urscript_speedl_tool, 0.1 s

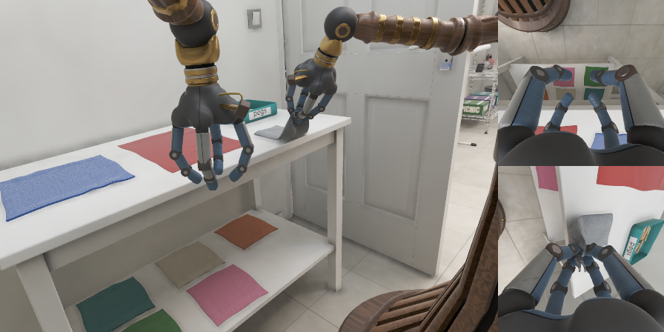R 132 230 985, -34 85 40, 14 -37 92, 8, tips 0 -14 181, 12 4 180, 1 13 181, -15 -2 181. L -92 248 610, 0 100 0, -5 0 -100, 54, tips 0 37 179, 37 0 179, 0 -37 179, -37 0 179. Camera 1107, -3 36 93, 100 9 0

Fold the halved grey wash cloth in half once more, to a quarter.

speedl(in_tool([0.100, 0.100, 0.032, 0.33, -0.46, 0.08]), a=5) # right
rq_move(255) # right
set_thumb([0.000, 0.000, 0.000]) # right
set_index([0.000, 0.000, 0.000]) # right
set_middle([0.000, 0.000, 0.000]) # right
set_ring([0.000, 0.000, 0.000]) # right
speedl(in_tool([0.000, 0.000, 0.000, 0.00, 0.00, 0.00]), a=5) # left
rq_move(184) # left
set_thumb([0.000, 0.000, 0.000]) # left
set_index([0.000, 0.000, 0.000]) # left
set_middle([0.000, 0.000, 0.000]) # left
set_ring([0.000, 0.000, 0.000]) # left
